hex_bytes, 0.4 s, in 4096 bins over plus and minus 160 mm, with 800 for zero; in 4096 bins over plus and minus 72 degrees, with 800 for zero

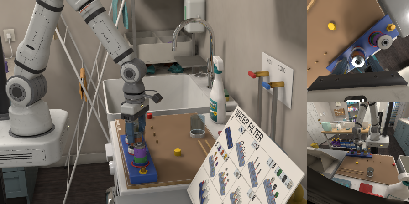R -74 602 1402, 0 100 0, -45 0 -90, 66. Base. Camera 708, -1 33 94, 100 3 0

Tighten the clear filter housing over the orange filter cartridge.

7F88047FB7FD7FE259657800800800
